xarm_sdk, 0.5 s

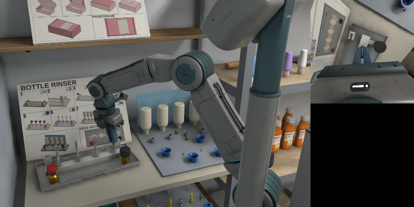R 512 303 89, 9 -15 -98, -87 -50 0, 7. Base. Camera -457 497 633, 87 -33 -38, -35 -94 0
arm.set_servo_cartesian([512.2, 303.4, 88.7, -180.0, -10.2, -60.0])
arm.set_gripper_position(54)
base.move(0.0, 0.0, 0.0)

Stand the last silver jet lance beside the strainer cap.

arm.set_servo_cartesian([512.2, 303.4, 81.8, -180.0, -10.2, -60.0])
arm.set_gripper_position(0)
base.move(-0.1, 0.0, 0.0)
